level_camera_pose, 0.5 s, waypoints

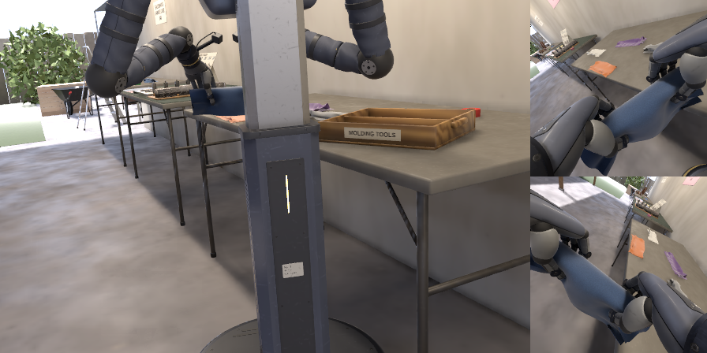R -51 152 1606, -20 98 -5, -25 0 97, 17, tips 17 33 123, 21 66 125, 4 64 124, -12 62 122, -27 63 109. L -174 152 1597, 21 98 -2, -9 0 -100, 21, tips 16 -30 124, 21 -67 126, 4 -64 125, -13 -61 122, -27 -62 110. Base. Camera 1086, -2 25 97, 100 8 0
R487538652480598495475500597017t500500500i500500500m500500500r500500500l500500500 L456538649521598498491500400021t500500500i500500500m500500500r500500500l500500500 B500500500

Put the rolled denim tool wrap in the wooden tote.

R487538651480598495474500597003t500515495i500490497m500497499r500499500 L456538649521598498491500400007t501480494i499513497m500504499r500501499l500499500 B508500500
